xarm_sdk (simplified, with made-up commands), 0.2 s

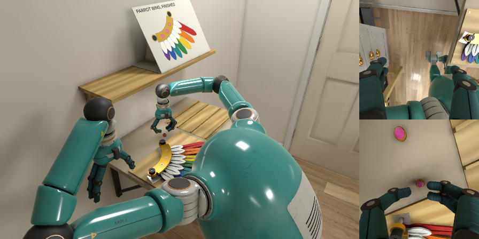R 526 -223 27, 2 2 -100, -45 -89 -2, 29, tips 0 -23 130, 12 22 130, -12 23 131. L 299 289 235, 0 0 -100, 0 -100 0, 126, tips 0 75 145, 12 -74 147, -12 -74 147. Base. Camera -172 605 774, 50 -69 -53, -82 -58 -2
right.set_servo_cartesian([526.4, -223.0, 27.2, -178.7, -0.4, -26.8])
right.set_gripper_position(192)
right.move_thumb(0.0, -23.4, 129.8)
right.move_index(11.5, 21.8, 130.2)
right.move_middle(-11.5, 22.6, 130.8)
left.set_servo_cartesian([299.4, 288.5, 235.3, 179.9, -0.1, 0.1])
left.set_gripper_position(850)
left.move_thumb(0.0, 75.1, 145.4)
left.move_index(11.5, -74.1, 146.5)
left.move_middle(-11.5, -74.1, 146.5)
base.move(0.0, 0.0, 0.0)

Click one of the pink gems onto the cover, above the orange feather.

right.set_servo_cartesian([526.3, -223.0, 22.7, -178.7, -0.4, -26.9])
right.set_gripper_position(160)
right.move_thumb(0.0, -21.0, 129.3)
right.move_index(11.5, 19.8, 130.2)
right.move_middle(-11.5, 19.6, 130.3)
